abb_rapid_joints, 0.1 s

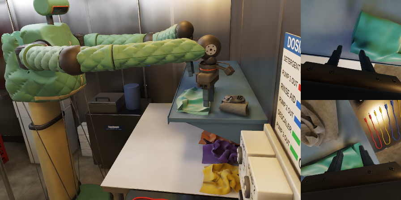R joints 95 35 -92 50 -86 91 -150, 1044 -424 1298, 1 4 -100, -26 -97 -4, 45. L joints 88 6 -76 67 75 -98 58, 941 -141 1340, 14 1 -99, 0 -100 -1, 48. Torso joints 913. Base. Camera 1104 -1337 1646, -29 89 -34, 96 28 -8
T_ROB_R: MoveAbsJ [94.5,35.0,-92.4,50.4,-85.7,91.0,-149.8], vmax, fine, tool0;
T_ROB_R: g_MoveTo 44.9;
T_ROB_L: MoveAbsJ [88.5,6.3,-75.9,66.7,75.3,-97.7,58.3], vmax, fine, tool0;
T_ROB_L: g_MoveTo 47.7;
Set_torso [913.4];
Set_base [0.0,0.0,0.0];

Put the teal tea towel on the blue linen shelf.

T_ROB_R: MoveAbsJ [94.4,35.1,-92.4,50.3,-85.9,90.8,-151.5], vmax, fine, tool0;
T_ROB_R: g_MoveTo 54.9;
